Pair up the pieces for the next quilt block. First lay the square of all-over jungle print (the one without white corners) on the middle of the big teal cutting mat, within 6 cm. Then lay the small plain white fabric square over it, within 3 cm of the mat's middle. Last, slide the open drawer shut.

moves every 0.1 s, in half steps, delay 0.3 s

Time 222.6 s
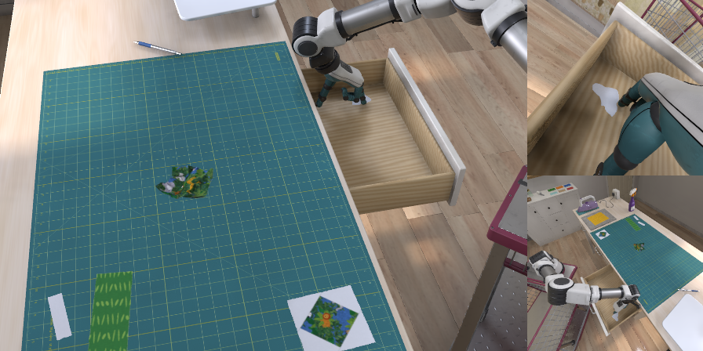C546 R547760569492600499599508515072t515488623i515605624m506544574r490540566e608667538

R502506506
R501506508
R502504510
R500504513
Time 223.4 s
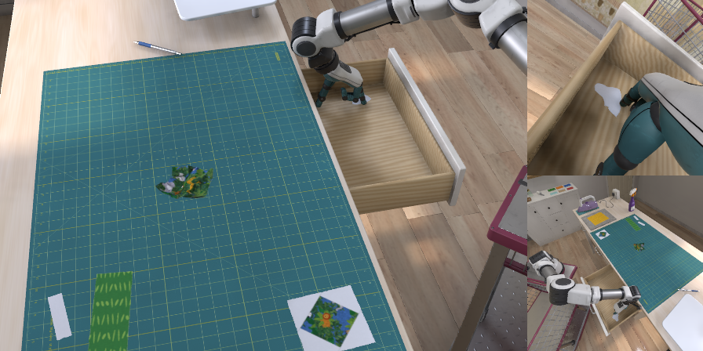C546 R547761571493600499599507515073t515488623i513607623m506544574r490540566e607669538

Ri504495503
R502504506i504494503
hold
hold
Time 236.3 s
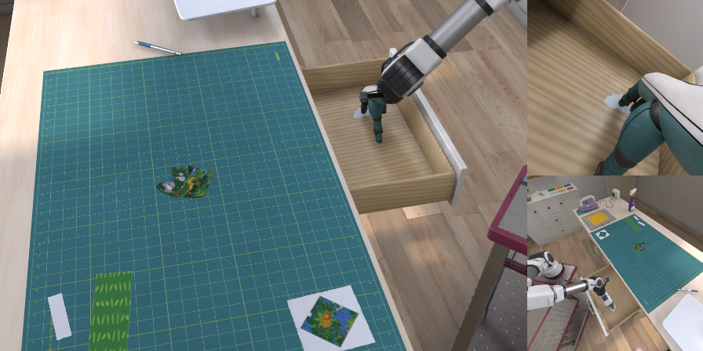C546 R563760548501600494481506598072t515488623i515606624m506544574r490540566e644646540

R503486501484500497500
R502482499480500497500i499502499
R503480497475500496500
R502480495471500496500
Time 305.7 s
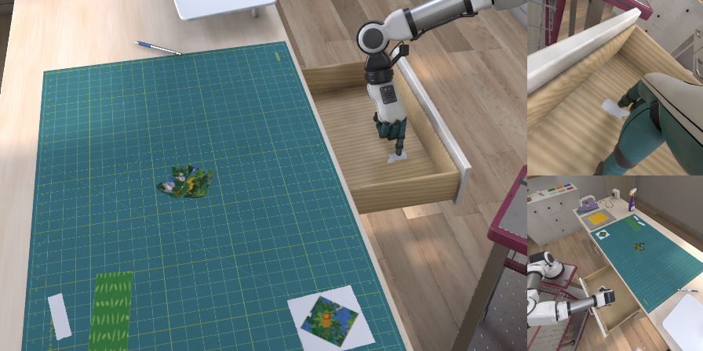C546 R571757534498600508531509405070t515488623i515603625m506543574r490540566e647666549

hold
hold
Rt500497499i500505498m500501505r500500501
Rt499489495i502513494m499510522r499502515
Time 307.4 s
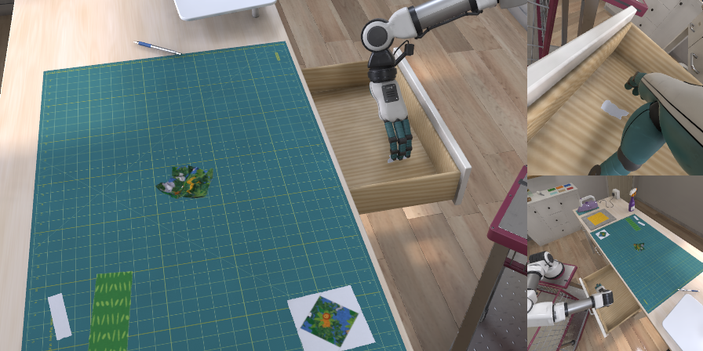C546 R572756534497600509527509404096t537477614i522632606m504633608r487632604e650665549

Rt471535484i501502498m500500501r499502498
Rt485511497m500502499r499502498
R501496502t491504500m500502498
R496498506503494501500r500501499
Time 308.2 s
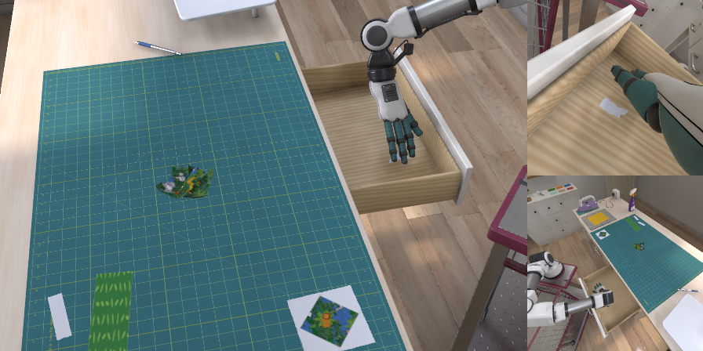C546 R571756535497600509528510405030t556604575i527643597m505653602r482645597e649665549

R505506519513500506500
R503508514512500504500
R502508510512500504500
R501510508510500505500
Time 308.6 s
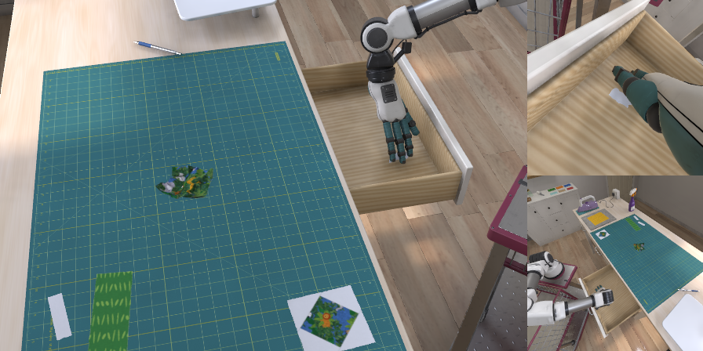C546 R571758540493598519531520407029t555604575i527643597m505653602r482645597e649663548

R501510508510500503500
R502512510510500503500
R500514511510500505500e492492496
R499514513512500504500
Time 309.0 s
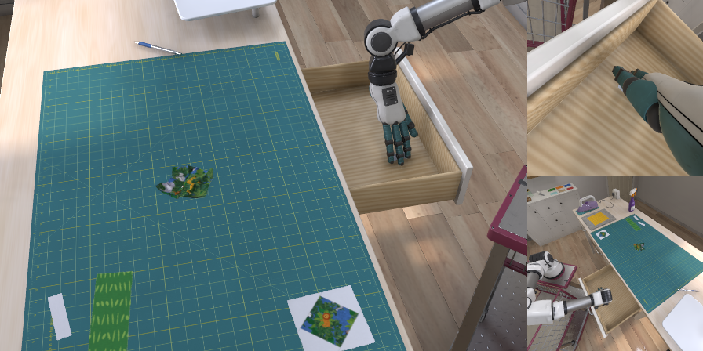C546 R571760542490596527530529409030t555604575i527643597m504656599r482645597e649661548

R497514516514500503500m501491512
R497512520514500503500i500497504m501489514r500497504
R498512522m501486517r500495506
Ri500495507m501485519r500494507
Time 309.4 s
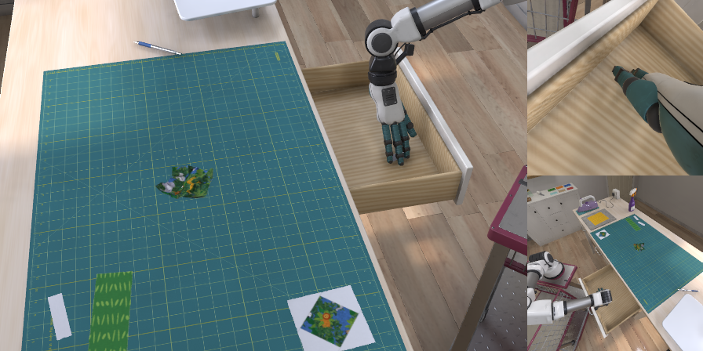C546 R570761544489595529530531410034t555604575i527646594m504661592r482647594e649661547

Ri500494507m501484519r500494508
Ri500494508r500494508
R501512508i500494507m501484519
Ri500494507m501482520r500492508
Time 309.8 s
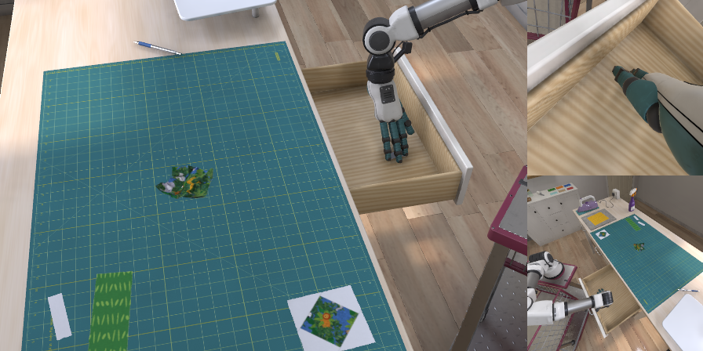C546 R569761547489595528530530410035t555604575i527647593m504661591r482648594e648662548

R501512508518500504500i500496504m500481520r500494506
R500508513524502506500i500496504m500481520
R500504513528502507500m500480520
R502502512531500508500m500479520
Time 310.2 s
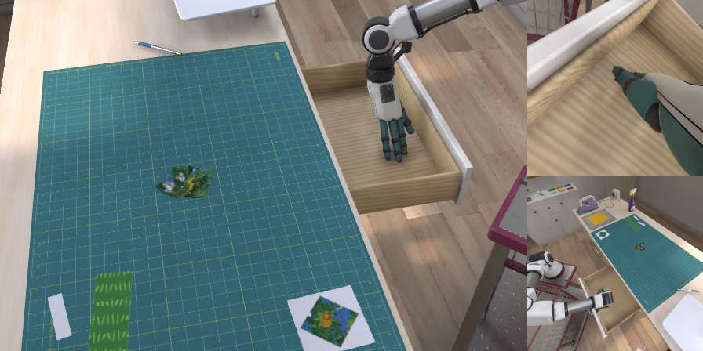C546 R569761546489596527531529409032t555604575i527644597m505659595r482646597e648662548

R502500512531500510500i500498501m500478521
R500500513531502510500i500498500m501478521r501498502
R500500511533502509500i500500498m501477522r501500500
R500498513533502509500i500501496
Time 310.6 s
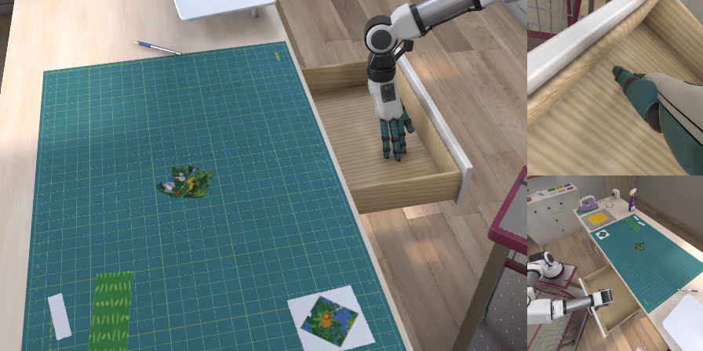C546 R569759547487594533530535411031t555604575i527642599m504658596r482643600e649659546

R502498510531502508500m500475524r500501499
R502496510531500508500i500502499m500473525r500502497
R500496511531500508500m500473525r499503497
R502498510531502510500m500472526
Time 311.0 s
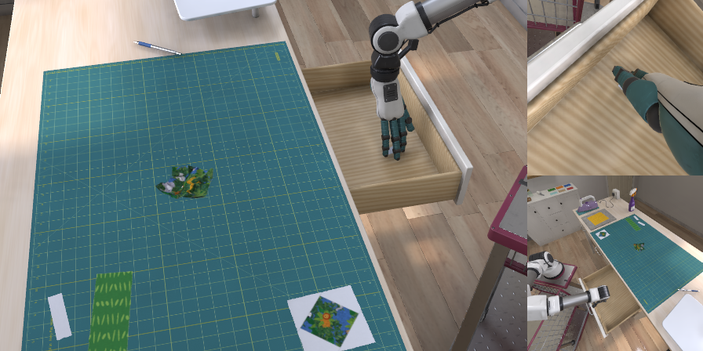C546 R569756548484589543528545415031t555604575i527641598m505659595r483642601e650653544

R501498508531502510500m500473524
R502498510531502508500
R502498512531502508500m499470526
R501494515531502508500
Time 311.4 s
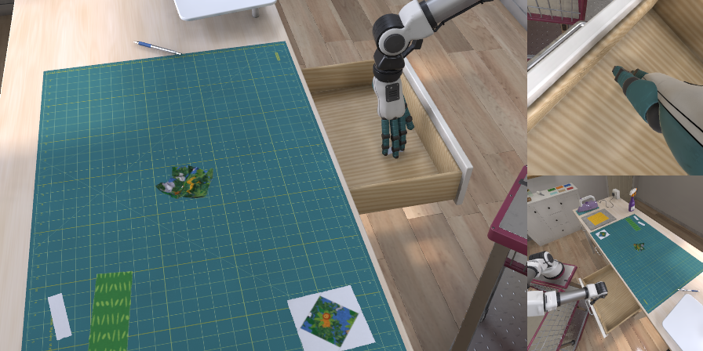C546 R569753548481584551527554420032t555604575i527643597m505658596r482645597e650647541

R501492519528502507500m499469526
R500488522528502507500
R501486519526502507500m499474518
R500480517524502506500m500482511
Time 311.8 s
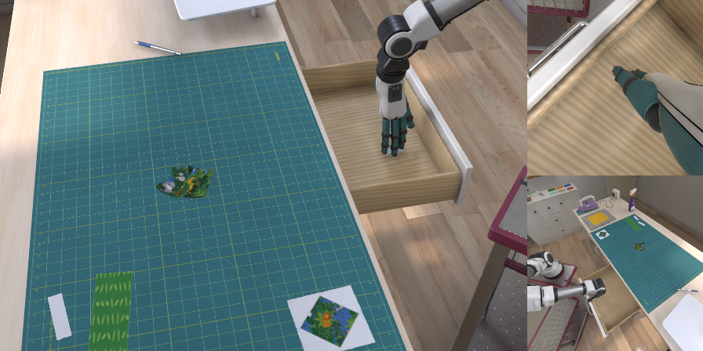C546 R569750548479579558525562425030t555604575i527643597m505654602r482645597e650642538

R500470511517500504500m500501499
R500466506512500504500m500521486
R502470506510500505500t501500499m500522484
R501480504507500502500m500517486
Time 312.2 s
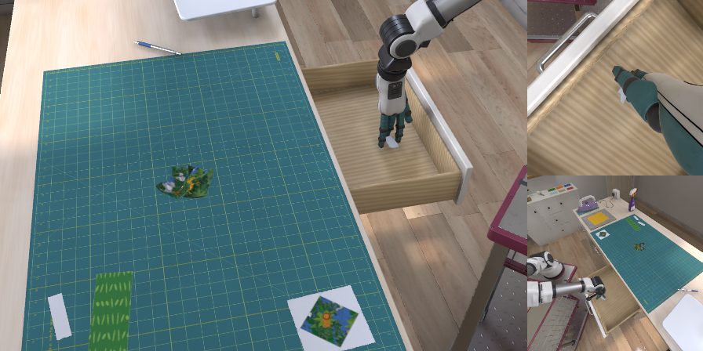C546 R568746552477571567522571433015t555604575i527643597m504624624r482645597e649637534

Rm500509491
Rm500507493
hold
hold
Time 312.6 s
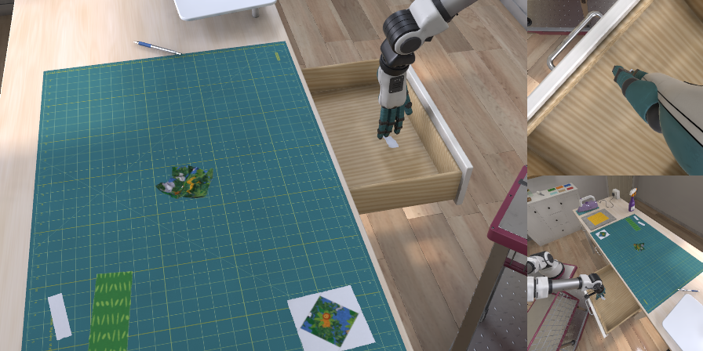C546 R568741553476566571521576438026t555604574i527643597m504646609r482645597e650632531

R504498499496500500500
R504500494491500499500
R505502490486500497500
R508502486483500494500
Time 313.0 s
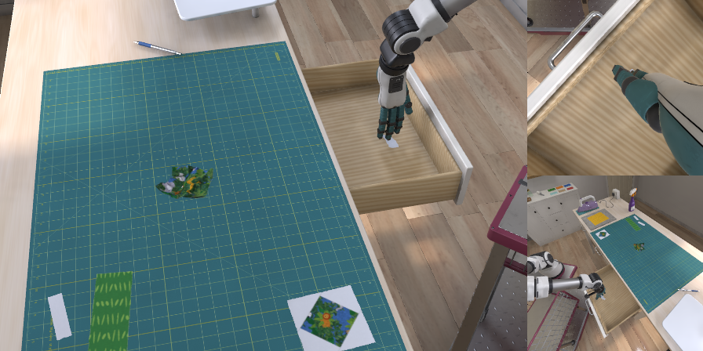C546 R567741553476565572521576438029t556604574i527643597m504653602r482645597e649632531

R509504484478500491500
R510508481471500490500
R511512479468498489500
R511512479466498489500
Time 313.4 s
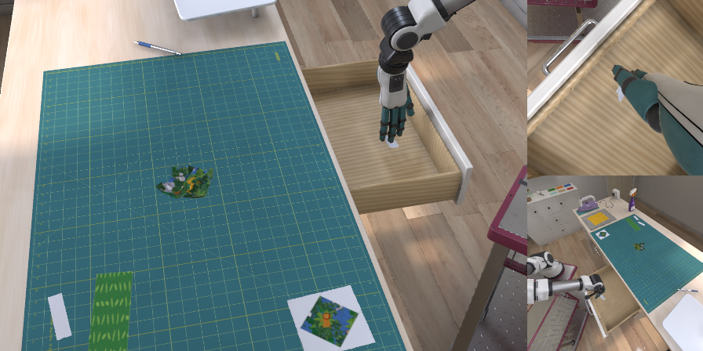C546 R568742551478572565523569431029t556604574i527643597m504653602r482645597e651635533

R511512479466500489500
R511512479463500488500
R511514477465500487500
R509516479465498487500
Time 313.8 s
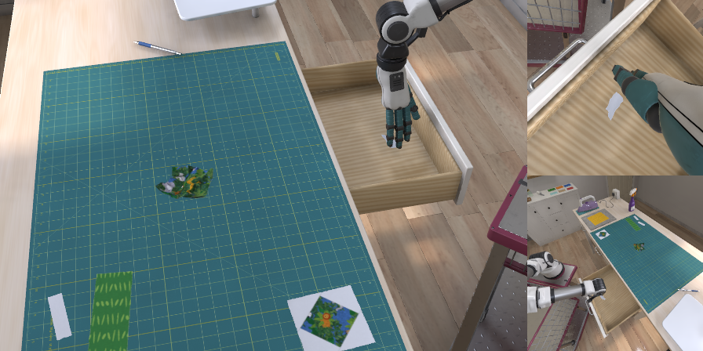C546 R570745546484587547529550418029t556604574i527643597m504653602r482645597e652644539

R508518482468498489500
R509516484471500490500
R508514486476500492500
R507514489478500493500
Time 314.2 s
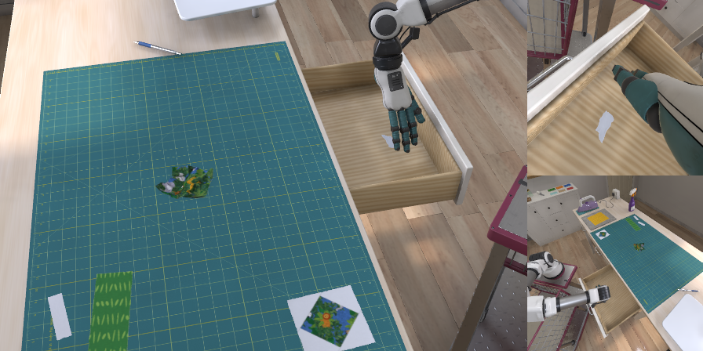C546 R573749540492597523532524409029t556604574i527643597m504653602r482645597e651655545

R505512492483500494500
R505508496488500496500
hold
hold
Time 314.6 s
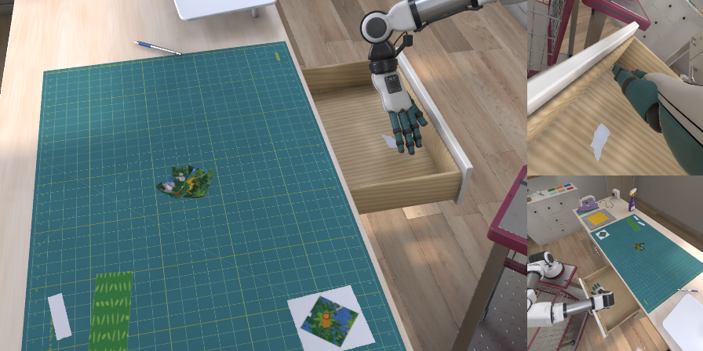C546 R574752536498600503534504406029t556604574i527643597m504653602r482645597e650664549

hold
Rt503498502i499499502m500499501
Rt518481512i496491510m500481514r501491508
Rt521453530i492478519m500428521r502454523
Rt499425543i491468522m501399488r506411505
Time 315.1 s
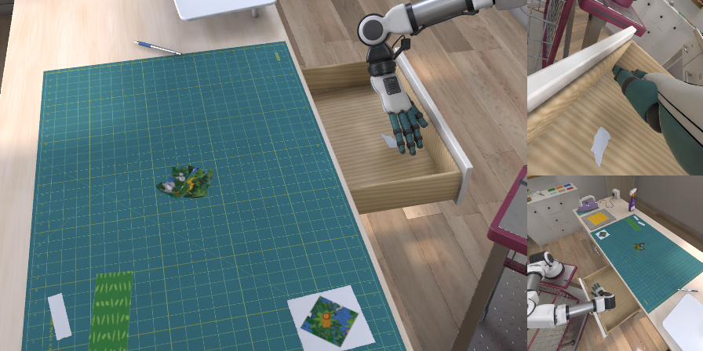C546 R574754535500600498534498406029t556604574i527643597m504653602r482645597e649667550

Rt458410539i493473516m502420459r507412465
Rt446429520m502465458r505447450
Rt460461504
Rt483482497m500498493
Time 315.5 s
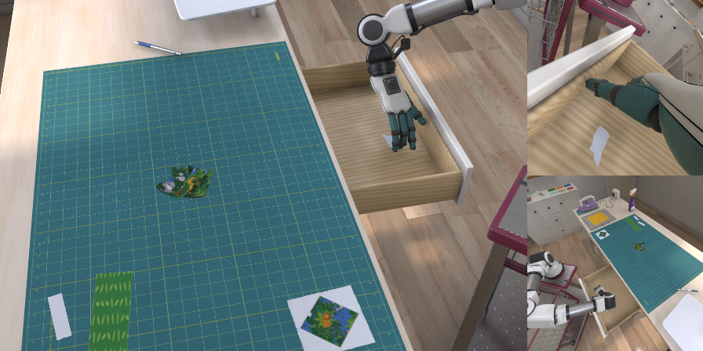C546 R574754535500600498534498406024t575561604i519622616m504578621r485592620e649667550

Rt491493498m500500495r500500494
Rt493512500i500488502r500501496
R502498499t496511501
Rt498512500i500485501m500500499
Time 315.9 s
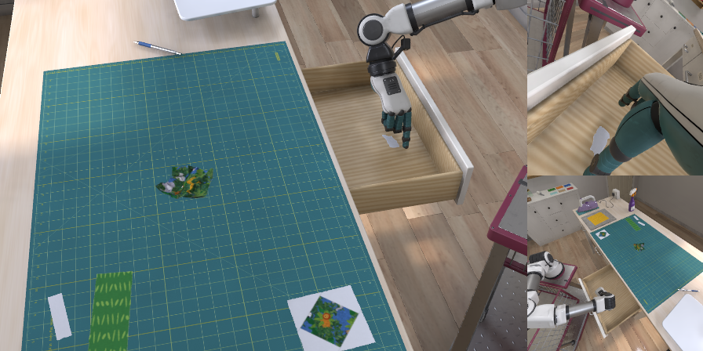C546 R574754535500600498534498406069t522491624i515606624m506543578r490539570e649667550

Rt500511500i500488500
Rt500512500i500489500
Rt500513500i500489500
Rt500511500i500489500
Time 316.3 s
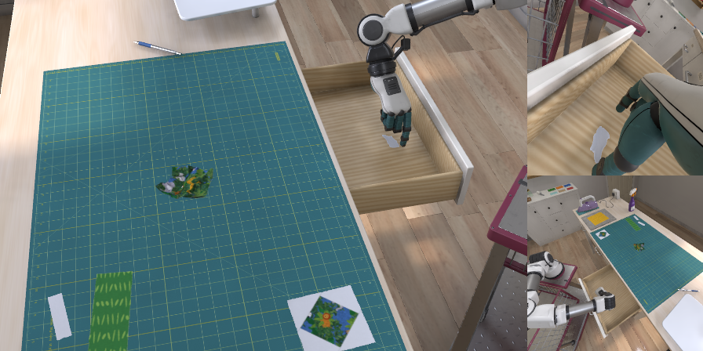C546 R574754535500600498534498406052t515501625i515593626m506544575r490540566e649667550

Rt500509500i500488500
Rt500509500i500488500
Rt500509500i500494500
Rt500505500i500497500
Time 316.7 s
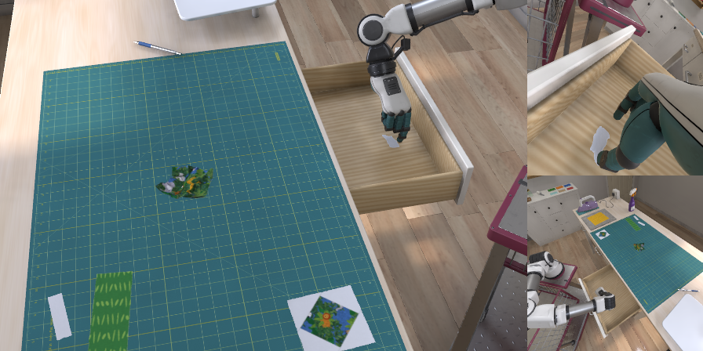C546 R574754535500600498534498406030t515516625i515577626m506544574r490540566e649667550

Rt500503499i500493499m500500499r500500499
Rt500503500i500497500m500500501r500500499
Rt500504499i500496499m500501500
Rt500502500i500501500m500500501r500500501
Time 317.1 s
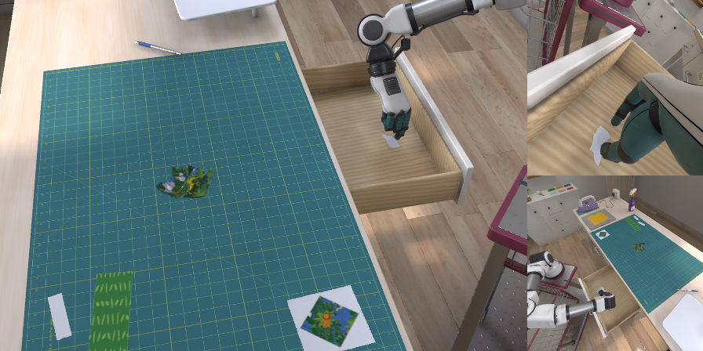C546 R574754535500600498534498406015t515526625i515567626m506544574r490540566e649667550

hold
hold
R502498499e495496498
R502500499
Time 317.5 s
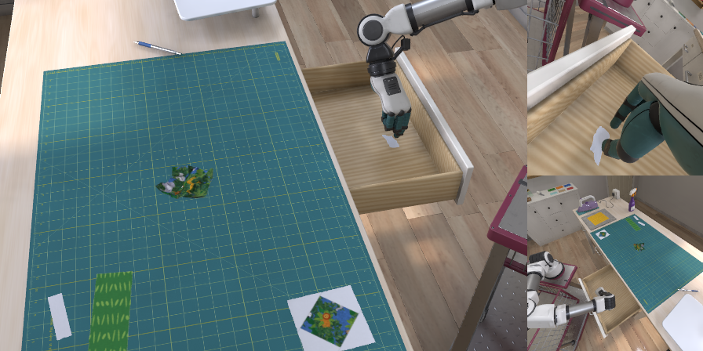C546 R574754535500600498534498406009t515529624i516564625m506544575r490540566e649667550

R502500499
R503500501
R503500501
R503502501
R503502501
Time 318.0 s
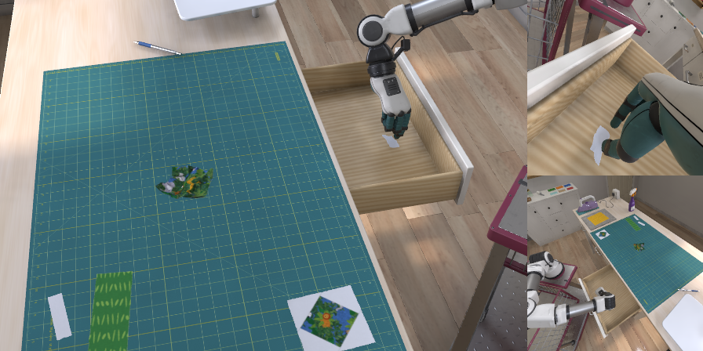C546 R574754535500600498534498406010t515529624i516564625m506544575r490540567e648667549

R502502499
R502502499
R503502501
R503502501
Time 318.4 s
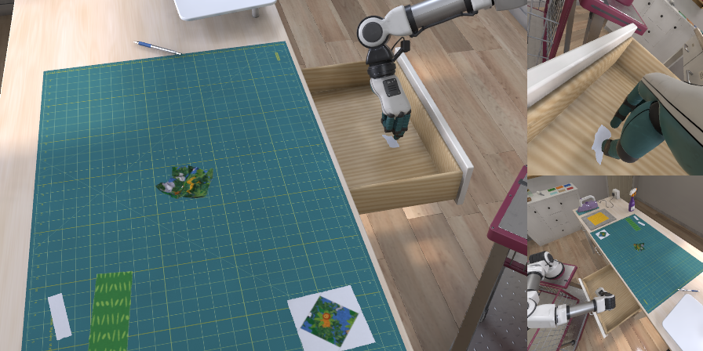C546 R574755535500600498534498406010t515529624i516564625m506544575r490540567e648668550

hold
R502502499
R502502499
R503502501
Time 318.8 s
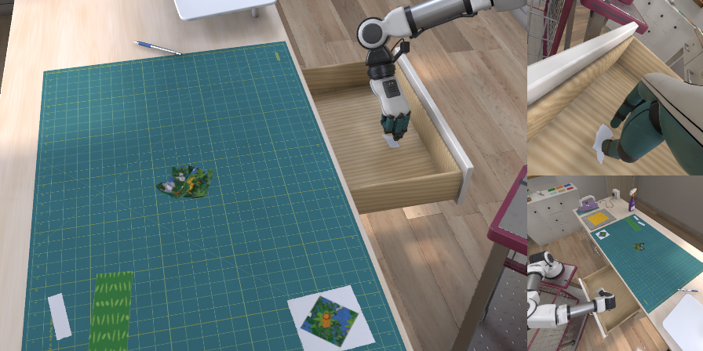C546 R574756535500600498534498406010t515529624i516564625m506544575r490540567e648668550

R503502501
R502502499
R502502499
R502502499
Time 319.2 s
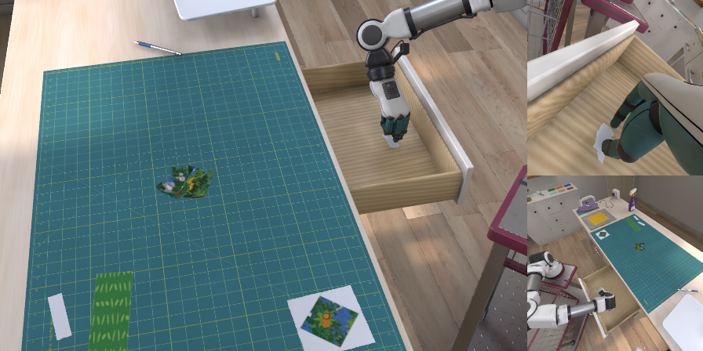C546 R574757535500600498534498406010t515529624i516564625m506544575r490540567e648669550

R503502501
R502502499
hold
R502500499
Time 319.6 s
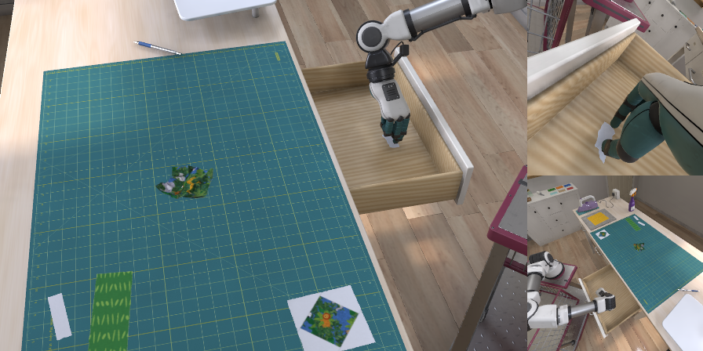C546 R574758535500600498534498406010t515529624i516564625m506544575r490540567e648669550

R503500501
R501500502
R500500500
R502500499
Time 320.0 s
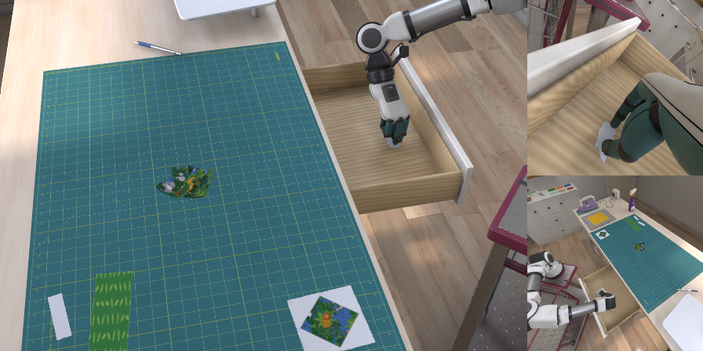C546 R574759535500600498534498406010t515529624i516564625m506544575r490540567e648670550

hold
hold
R503498501
hold
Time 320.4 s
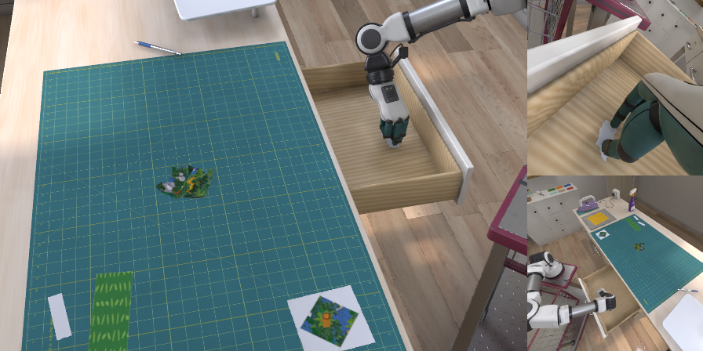C546 R574760535500600498534498406010t515529624i516564625m506544575r490540567e647670550

hold
R502500499
R501504497
R503506497
R504504499
hold
R503504501t500504500i500497500
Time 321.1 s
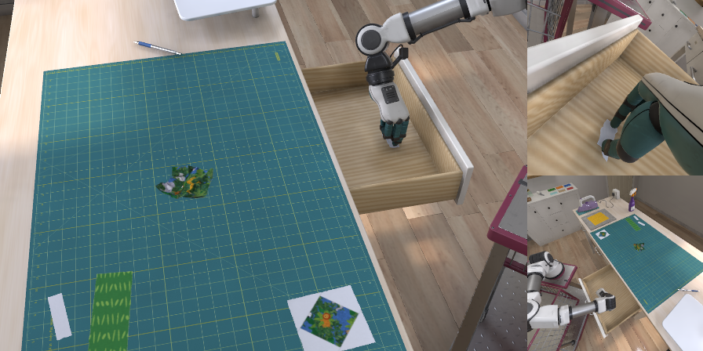C546 R574760535500600498534498406010t515529624i516564625m506544575r490540567e647671551

R500504511t500504499i500496499m500500499r500500499
R497504533t501508498i501492498m500500497r500500497
R485506597t501510498i501490497e467526504
R474506664m500500497r500500497e432530500
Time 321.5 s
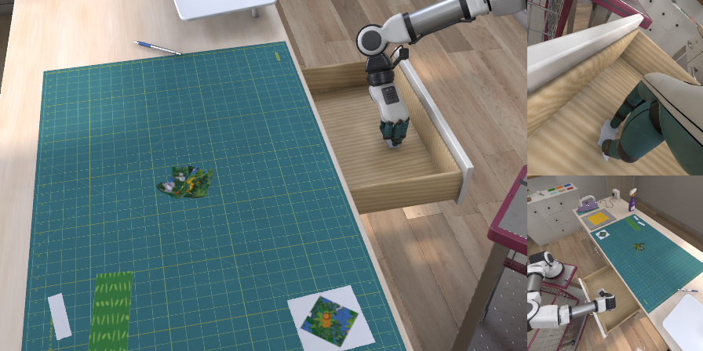C546 R574760536500600499534499406008t515530624i516563625m506543575r490540567e647671551

R475504655m500500497r500500497e426534498
R488502583t500501500i501496499m500500497r500500497
R497502533m500500497r500500497
Ri500497499m500500497r500501497
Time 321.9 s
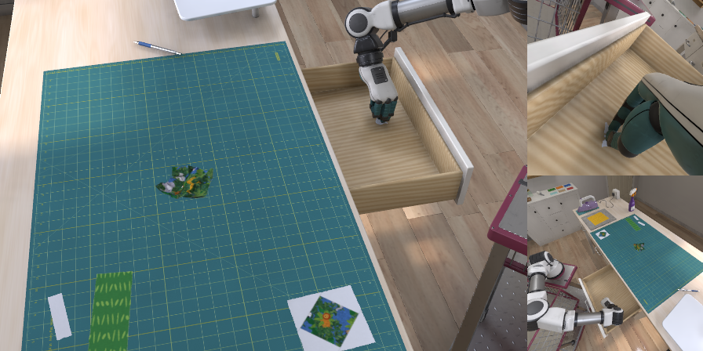C546 R570761559500600497533497406000t516542621i517554623m506544571r490540563e640675551

Rt500498501i500499500m500500497
Rt500496502i500501501m500500497r500501498
Rt500495502i500502501r500501499
R503502503t500499500i500498500m500501500r500501500
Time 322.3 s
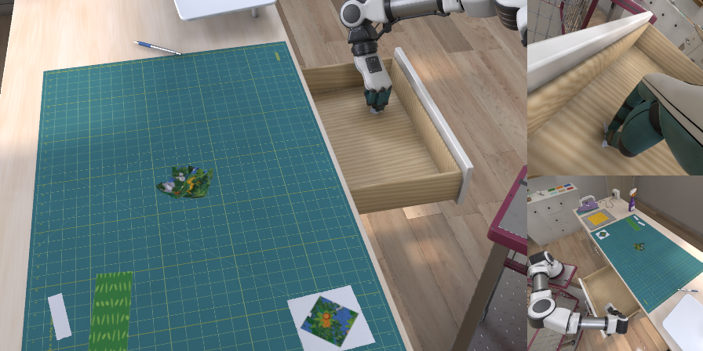C546 R569761566500600497534497406000t516542622i517554623m506544567r490541559e635678551

Rt500501500i500497499m500501500r500501500
R503502501i500496499m500501499r500501499
R503500501m500500498
R503498501m500500498
R503494501t500502499i501496499r500500499
R503490501
